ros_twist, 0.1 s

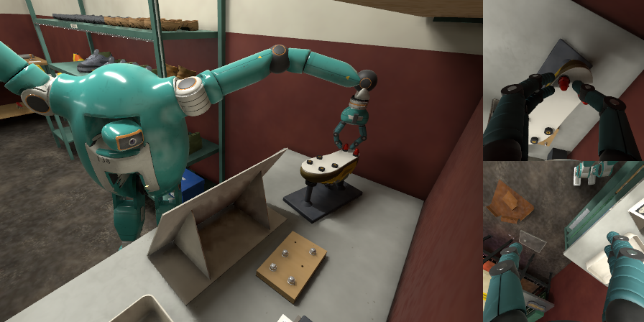R 365 -306 468, 0 0 -100, 0 100 0, 126, tips 0 -75 146, 12 74 147, -12 74 147. L 58 805 199, -1 0 -100, 43 90 -1, 26, tips 0 22 145, 12 -21 146, -12 -21 146. Base. Camera 850 334 600, -86 8 -51, 7 100 4

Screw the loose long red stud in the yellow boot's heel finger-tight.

right_twist: {linear: {x: 0.000, y: 0.000, z: 0.000}, angular: {x: 0.00, y: 0.00, z: 0.00}}
right_gripper: {position: 0.126}
right_thumb: {thumb_x: 0.000, thumb_y: 0.000, thumb_z: 0.000}
right_index: {index_x: 0.000, index_y: 0.000, index_z: 0.000}
right_middle: {middle_x: 0.000, middle_y: 0.000, middle_z: 0.000}
left_twist: {linear: {x: 0.005, y: -0.006, z: 0.002}, angular: {x: 0.01, y: -0.01, z: 0.95}}
left_gripper: {position: 0.026}
left_thumb: {thumb_x: 0.000, thumb_y: 0.000, thumb_z: 0.000}
left_index: {index_x: 0.000, index_y: 0.000, index_z: 0.000}
left_middle: {middle_x: 0.000, middle_y: 0.000, middle_z: 0.000}
cmd_vel: {linear: {x: 0.000, y: 0.000}, angular: {z: 0.00}}
